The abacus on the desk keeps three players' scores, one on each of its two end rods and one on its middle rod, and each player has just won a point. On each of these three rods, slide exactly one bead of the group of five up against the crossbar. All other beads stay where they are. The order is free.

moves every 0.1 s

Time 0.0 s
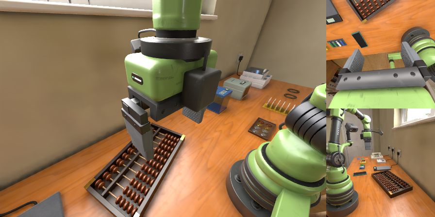C534 R502534284500600500575500566094

R500500500500500500460
R496506500501499501460
R489516501503498503460
R478530502506496506460
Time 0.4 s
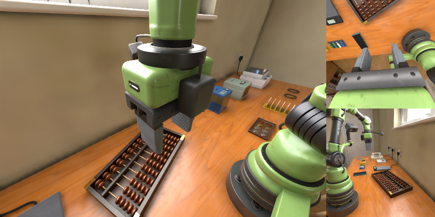C534 R500537285498600502575500567043

R467543502510494509460
R459553502512493511468
R456558503513492512500
R455560503513491512500
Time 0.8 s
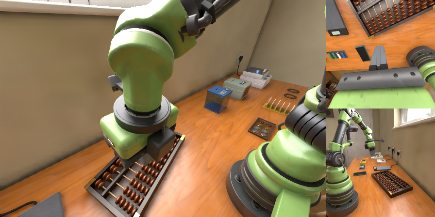C534 R487554286487598515569499572000

R456561502513491512500
R457562502513491513500
R459563502513491513500
R463561501512491512500
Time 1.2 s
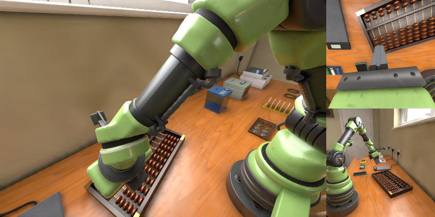C534 R473574287472592528563495578000

R469558500511492511500
R475549500509493510500
R482538500507495508500
R488525499504496506500
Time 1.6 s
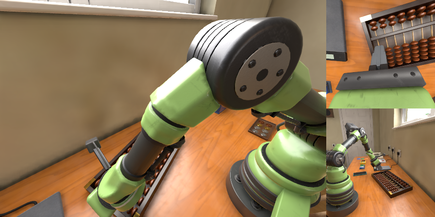C534 R466589287462586535558493581000

hold
R497506500
hold
hold
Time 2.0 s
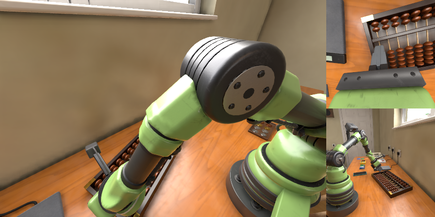C534 R465591287459584535557494582000

hold
R499507500
R499513500
R499516500
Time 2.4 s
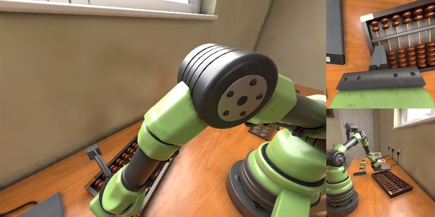C534 R464594287459584535557494582000

R499514500
R497510502
R494505503
R490504506
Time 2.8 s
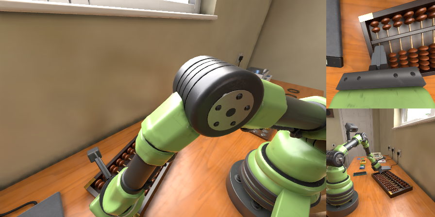C534 R463596288459584535557494582000

R486503508
R484503509
R484503509
R488503507
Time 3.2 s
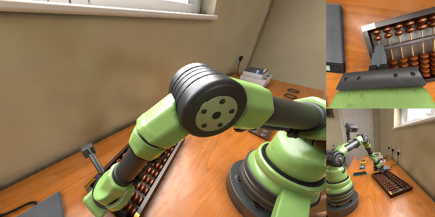C534 R458596291459584535557494582000

R491503505
R495499503
R498495503
R504489507501500500500
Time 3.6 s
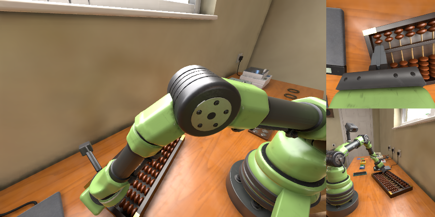C534 R457596292459584535557494582000

R512484514501500499500
R523482524502500499500
R532484533502500498500
R538489539503500498500
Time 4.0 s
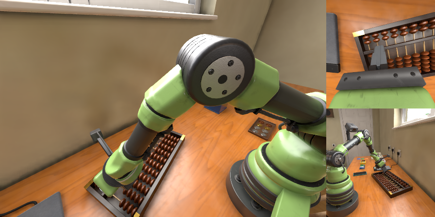C534 R464590300460584536556491582000

R541495542503501498500
R541501542503501498500
R539505540
R533506532502500499500
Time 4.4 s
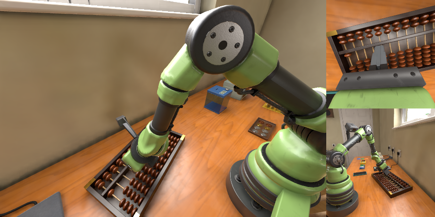C534 R477590313462584539556488582000

R525506524501500499500
R515504514501500499500
hold
hold
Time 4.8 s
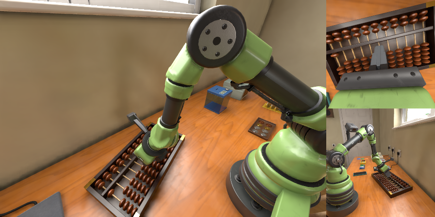C534 R482591318462584540556487582000

hold
hold
hold
R501506500
R501512499
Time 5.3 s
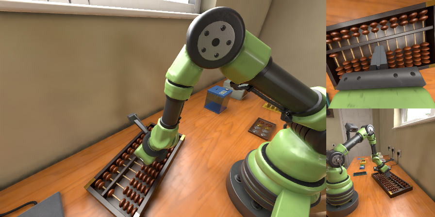C534 R482592318463584540556486582000

R501515499
R500514500
R497510501
R494506503
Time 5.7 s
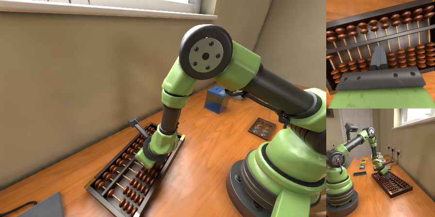C534 R482596318462584540556486581000

R490503506
R486502508
R484502509
R485502509
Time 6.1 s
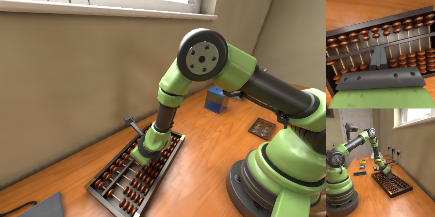C534 R478596320463584540556486581000

R488502507
R491502505
R495498503
R499494502
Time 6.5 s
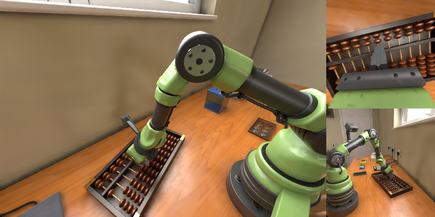C534 R475596322463584540556486582000

R504488507501500499500
R512484514501500498500
R523483525502501496500
R532484534503501495500
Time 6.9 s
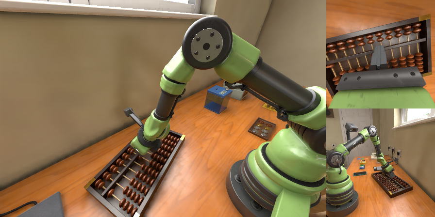C534 R480591327465584541556484581000

R538489540504501494500
R541495543504500494500
R541501543504500494500
R539504540504501495500
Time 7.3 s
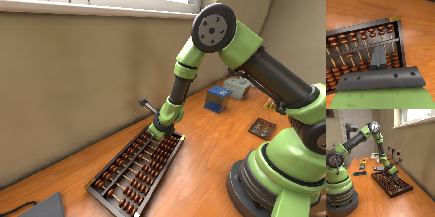C534 R492589341470585544555477580000

R533506533503501495500
R525506525503501496500
R516504515
R508502508
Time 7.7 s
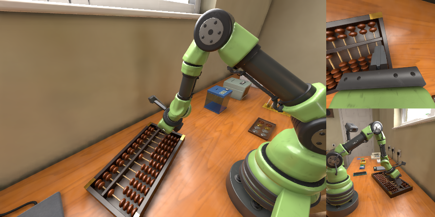C534 R500591348474584547554473579000

hold
R501501501
hold
hold
R500507500
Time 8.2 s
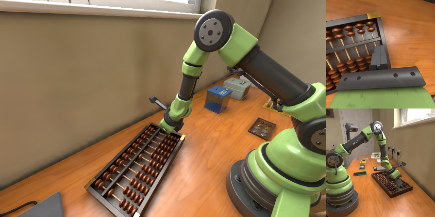C534 R501591349474584547555472579000

R500513501
R500516501
R499514501
R497510501
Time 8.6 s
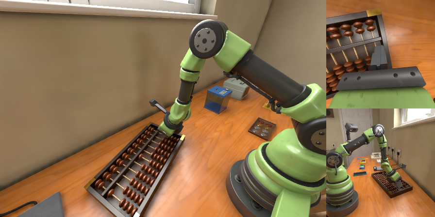C534 R501595349474584547555472579000

R494505503
R490503505
R486502508
R484502509
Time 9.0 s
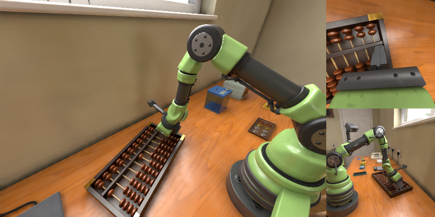C534 R498596351474584548555472579000

R485502509
R488502507
R492502505
R495498503
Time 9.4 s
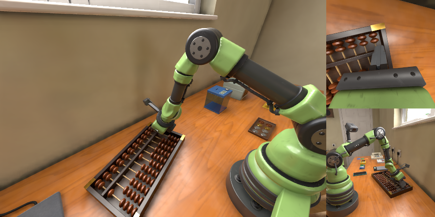C534 R494596353474584547555472579000

R498493501
R501481499
R505470496
R509459492
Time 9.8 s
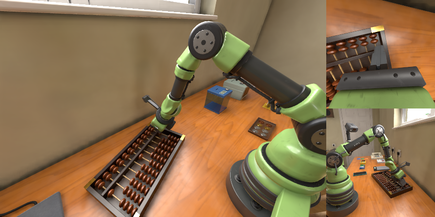C534 R494592353474584547555472579000

R512452490500500500540
R514449488500500500540
R515451488500500500540
R514458489500500500540
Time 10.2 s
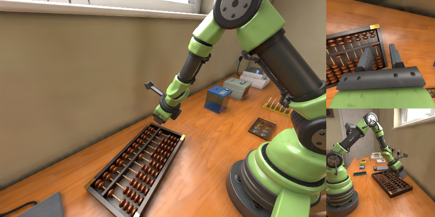C534 R498576349474584547555472579050

R511468491500500500540
R507480494499500500523
hold
hold
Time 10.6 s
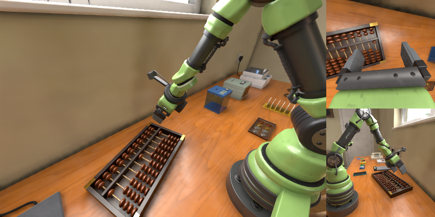C534 R501568347474585547555473579094

hold
hold
hold
hold
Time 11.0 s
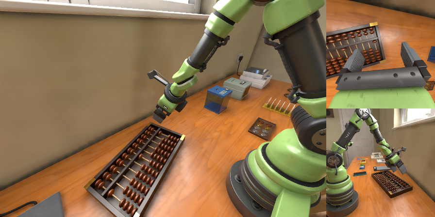C534 R501567347474585547555473579094

hold
hold
hold
hold
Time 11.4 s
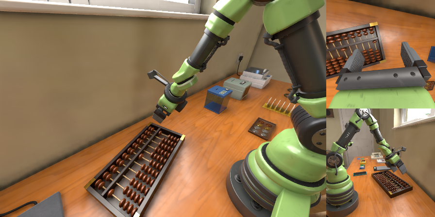C534 R501567347474585547555473579094

hold
hold
hold
hold
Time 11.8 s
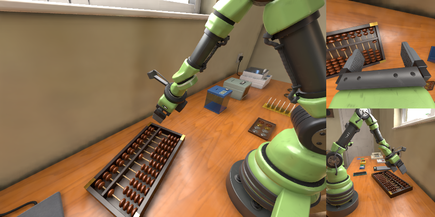C534 R501567347474585547555473579094

done
